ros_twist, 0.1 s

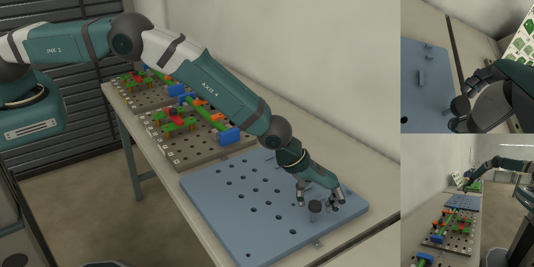R 587 -527 939, 0 0 -100, 69 -72 0, 46, tips 15 16 124, 24 77 126, 6 77 125. Base. Camera 73 -874 1529, 42 73 -54, 84 -53 -6

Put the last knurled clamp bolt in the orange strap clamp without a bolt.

twist: {linear: {x: 0.000, y: 0.000, z: 0.000}, angular: {x: 0.00, y: 0.00, z: 0.00}}
gripper: {position: 0.046}
thumb: {thumb_x: 0.000, thumb_y: 0.000, thumb_z: 0.000}
index: {index_x: 0.000, index_y: 0.000, index_z: 0.000}
middle: {middle_x: 0.000, middle_y: 0.000, middle_z: 0.000}
cmd_vel: {linear: {x: 0.000, y: 0.000}, angular: {z: 0.00}}
